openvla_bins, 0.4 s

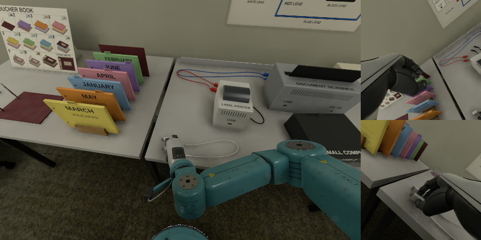R -35 116 517, -18 31 93, -4 -95 31, 4, tips 19 53 119, 24 73 125, 3 71 124. L -56 -250 211, 0 62 79, 0 79 -62, 23, tips 18 -51 120, 21 -88 125, 4 -88 126. Base. Head 0 52. Camera 494, 0 -62 -79

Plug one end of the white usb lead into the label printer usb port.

152 116 120 103 148 152 0 128 128 128 128 128 128 128 128 128 128 128 128 128 128 128 60 128 128 128 128 128 128 128 128 128 128 128 128 128 128
